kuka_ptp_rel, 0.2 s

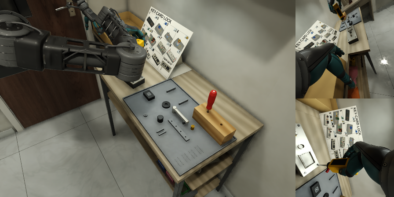R joints 73 30 -87 113 28 -90 43, 529 -64 230, 24 -46 -85, 87 49 -2, 36, tips 16 20 124, 21 71 125, 4 71 125, -12 70 121. L joints 38 83 -57 101 115 -52 -64, 453 394 149, 0 0 -100, -42 91 0, 96, tips 15 12 123, 21 -106 124, 4 -106 125, -13 -107 122. Torso joints 418. Base. Camera 93 -871 783, 37 60 -71, 85 -53 -1

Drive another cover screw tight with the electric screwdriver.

R: PTP_REL {A1 -0.17, A2 0.07, A3 -0.27, A4 -0.97, A5 -0.27, A6 1.06, A7 -0.25}
R: GRIP(20.6)
R: SET_thumb({thumb_x -1.0, thumb_y 0.0, thumb_z 0.0})
